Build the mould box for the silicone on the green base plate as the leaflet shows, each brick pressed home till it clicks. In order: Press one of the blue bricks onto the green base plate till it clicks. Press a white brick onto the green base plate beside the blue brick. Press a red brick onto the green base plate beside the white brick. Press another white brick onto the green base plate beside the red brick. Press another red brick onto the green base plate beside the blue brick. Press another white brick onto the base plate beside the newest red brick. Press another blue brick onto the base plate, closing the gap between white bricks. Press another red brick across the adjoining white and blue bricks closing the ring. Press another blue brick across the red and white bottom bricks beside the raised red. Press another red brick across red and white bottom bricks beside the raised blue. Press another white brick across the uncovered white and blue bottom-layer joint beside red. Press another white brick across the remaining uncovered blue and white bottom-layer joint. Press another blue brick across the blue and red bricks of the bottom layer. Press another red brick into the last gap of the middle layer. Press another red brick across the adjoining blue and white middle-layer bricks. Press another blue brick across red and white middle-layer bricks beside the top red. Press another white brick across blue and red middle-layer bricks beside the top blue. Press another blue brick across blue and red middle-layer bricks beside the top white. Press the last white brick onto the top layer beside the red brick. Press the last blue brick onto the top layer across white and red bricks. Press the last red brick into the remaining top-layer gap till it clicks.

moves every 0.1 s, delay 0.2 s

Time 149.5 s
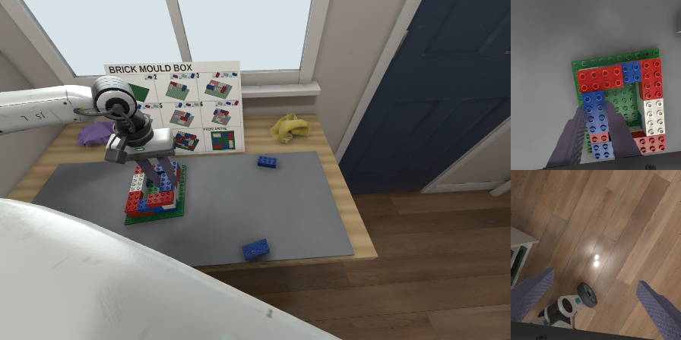C550 R636604228500600500538500408128e617533155 L438616331500600501401500483030e377537288 E522551

L498502499
L498508499
L499514500
L499515500
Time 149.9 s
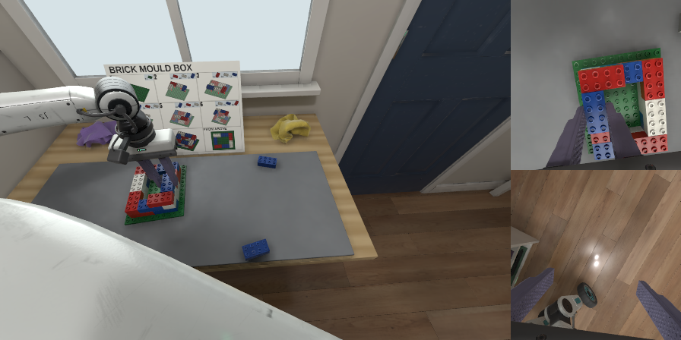C550 R636604228500600500538500408128e617533156 L439616331500600501401500483030e377537289 E522551

hold
hold
L499506499
L499502499499500500515
